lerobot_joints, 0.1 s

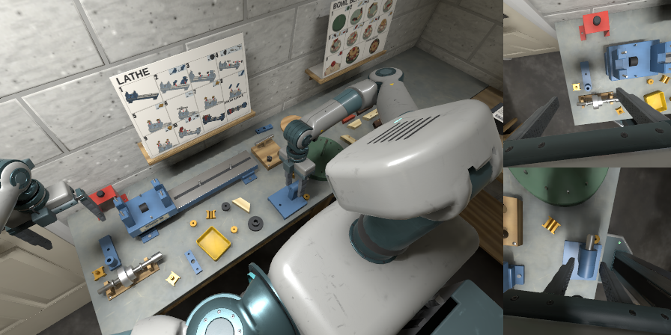R joints 77 48 -99 137 -101 85 0, 360 -200 98, -16 -1 -99, -99 -1 16, 55. L joints 82 70 -74 108 90 -99 38, 534 456 248, 0 0 -100, 1 -100 0, 128. Torso joints 810. Base. Camera 48 221 926, 47 -34 -82, -56 -83 1
{"right_j1.pos": 76.7, "right_j2.pos": 47.6, "right_j3.pos": -98.6, "right_j4.pos": 137.2, "right_j5.pos": -100.8, "right_j6.pos": 84.5, "right_j7.pos": -0.3, "right_grip.pos": 43, "left_j1.pos": 81.9, "left_j2.pos": 70.0, "left_j3.pos": -74.3, "left_j4.pos": 107.6, "left_j5.pos": 89.9, "left_j6.pos": -98.5, "left_j7.pos": 37.9, "left_grip.pos": 100, "t1.pos": 810.1, "forward.pos": 0.0, "left.pos": 0.0, "turn_left.pos": 0.0}

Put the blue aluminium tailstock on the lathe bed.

{"right_j1.pos": 76.1, "right_j2.pos": 47.4, "right_j3.pos": -98.9, "right_j4.pos": 136.8, "right_j5.pos": -101.5, "right_j6.pos": 84.3, "right_j7.pos": -0.4, "right_grip.pos": 39, "left_j1.pos": 81.9, "left_j2.pos": 70.0, "left_j3.pos": -74.3, "left_j4.pos": 107.6, "left_j5.pos": 89.9, "left_j6.pos": -98.5, "left_j7.pos": 37.9, "left_grip.pos": 100, "t1.pos": 810.1, "forward.pos": 0.0, "left.pos": 0.1, "turn_left.pos": 0.0}
